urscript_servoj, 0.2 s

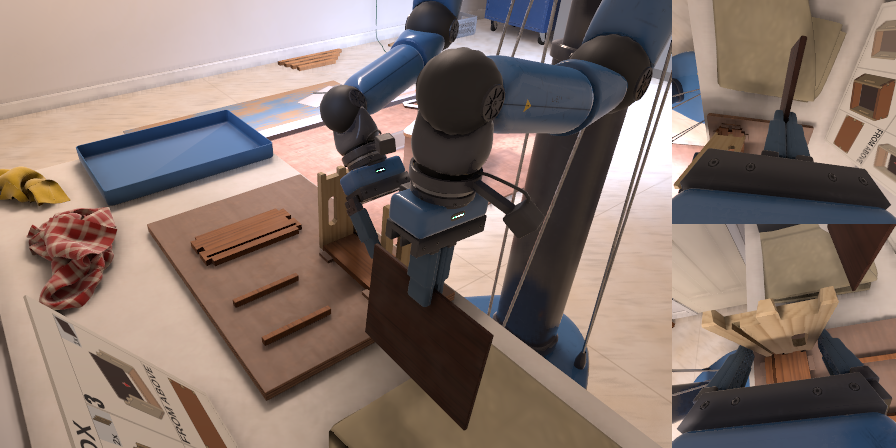R joints -22 11 75 43 -72 103, 470 96 131, 1 70 -72, 100 0 1, 89. L joints 7 26 81 0 -103 -97, 598 281 224, 7 0 -100, 100 0 7, 5. Torso joints 815. Base. Camera 932 595 617, -47 -68 -56, -82 57 -1
servoj([-0.3832, 0.1885, 1.3156, 0.7431, -1.2502, 1.7968]) # right
rq_move(12) # right
servoj([0.1269, 0.4544, 1.4136, 0.0039, -1.8012, -1.6981]) # left
rq_move(240) # left
set_torso([0.815])
set_base([0.000, 0.000, 0.0000])

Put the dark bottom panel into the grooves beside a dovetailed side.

servoj([-0.3898, 0.1783, 1.2898, 0.7572, -1.2233, 1.7851]) # right
rq_move(39) # right
rq_move(254) # left
set_base([0.000, 0.000, 0.0002])
